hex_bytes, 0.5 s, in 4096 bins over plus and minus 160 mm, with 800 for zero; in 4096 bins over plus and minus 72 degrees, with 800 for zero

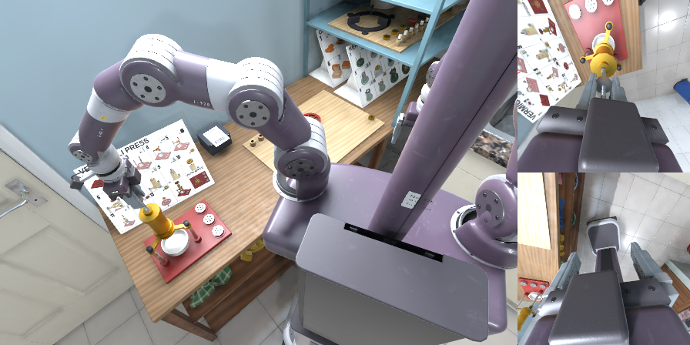R 385 636 557, 0 100 0, 91 0 -42, 94. L -414 613 403, 0 100 -1, 17 -1 -99, 27. Base. Camera 948, -9 79 60, 99 12 0

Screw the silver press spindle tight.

8008008008008008000007FD8018048057FB8288D6800800800
